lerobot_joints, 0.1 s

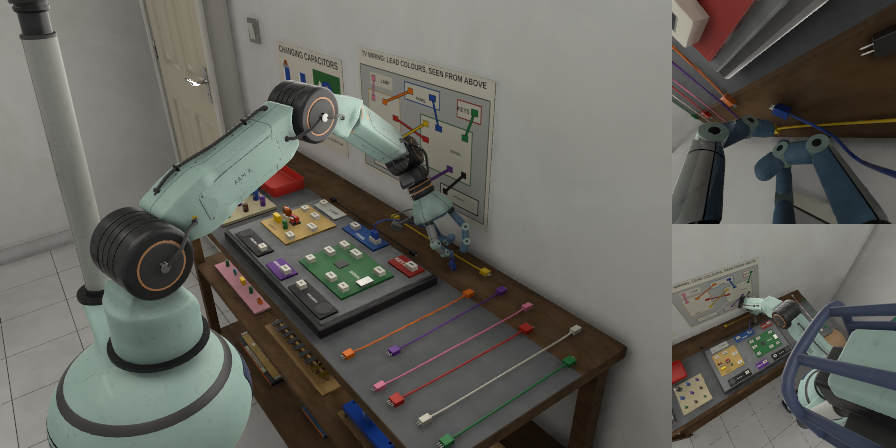R joints -14 61 64 -43 57 12, 660 20 41, 15 -53 -83, 89 43 -11, 24, tips 0 -20 138, -17 -10 105, -18 10 147. Torso joints 320. Base. Camera -118 -802 758, 43 76 -49, 84 -53 -8
{"j1.pos": -13.7, "j2.pos": 61.2, "j3.pos": 64.2, "j4.pos": -42.6, "j5.pos": 57.3, "j6.pos": 11.7, "grip.pos": 17, "thumb_x.pos": 0.0, "thumb_y.pos": -20.1, "thumb_z.pos": 137.7, "index_x.pos": -17.3, "index_y.pos": -9.8, "index_z.pos": 104.7, "middle_x.pos": -17.8, "middle_y.pos": 10.4, "middle_z.pos": 146.8, "t1.pos": 319.6, "forward.pos": 0.0, "left.pos": 0.0, "turn_left.pos": 0.0}

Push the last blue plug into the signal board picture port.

{"j1.pos": -13.7, "j2.pos": 61.2, "j3.pos": 64.3, "j4.pos": -42.6, "j5.pos": 57.2, "j6.pos": 11.7, "grip.pos": 20, "thumb_x.pos": 0.0, "thumb_y.pos": -22.4, "thumb_z.pos": 138.2, "index_x.pos": -17.4, "index_y.pos": -9.8, "index_z.pos": 104.5, "middle_x.pos": -20.4, "middle_y.pos": 11.7, "middle_z.pos": 146.8, "t1.pos": 319.6, "forward.pos": 0.0, "left.pos": 0.1, "turn_left.pos": 0.0}
